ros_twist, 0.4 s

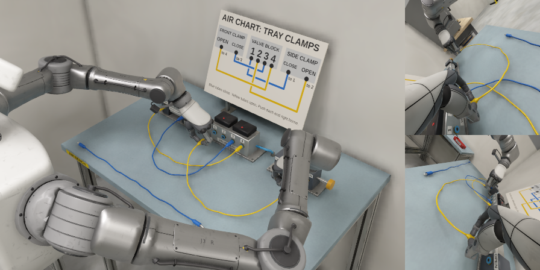R 700 -302 65, 16 -5 -99, 8 100 -3, 0, tips 18 41 122, 20 62 123, 7 48 68, -11 47 60. L 700 41 67, 18 5 -98, -8 100 4, 0, tips 18 -43 122, 19 -63 123, 7 -48 68, -11 -47 60. Base. Camera -166 -793 1021, 57 55 -61, 67 -74 -3

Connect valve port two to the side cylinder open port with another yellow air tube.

right_twist: {linear: {x: 0.096, y: -0.019, z: -0.030}, angular: {x: 0.07, y: -0.02, z: 0.15}}
right_gripper: {position: 0.000}
right_thumb: {thumb_x: 0.000, thumb_y: 0.000, thumb_z: 0.000}
right_index: {index_x: 0.000, index_y: 0.000, index_z: 0.000}
right_middle: {middle_x: 0.000, middle_y: 0.000, middle_z: 0.000}
right_ring: {ring_x: 0.000, ring_y: 0.000, ring_z: 0.000}
left_twist: {linear: {x: 0.100, y: -0.044, z: -0.033}, angular: {x: -0.07, y: -0.02, z: -0.16}}
left_gripper: {position: 0.000}
left_thumb: {thumb_x: 0.000, thumb_y: 0.000, thumb_z: 0.000}
left_index: {index_x: 0.000, index_y: 0.000, index_z: 0.000}
left_middle: {middle_x: 0.000, middle_y: 0.000, middle_z: 0.000}
left_ring: {ring_x: 0.000, ring_y: 0.000, ring_z: 0.000}
cmd_vel: {linear: {x: 0.000, y: 0.000}, angular: {z: 0.000}}
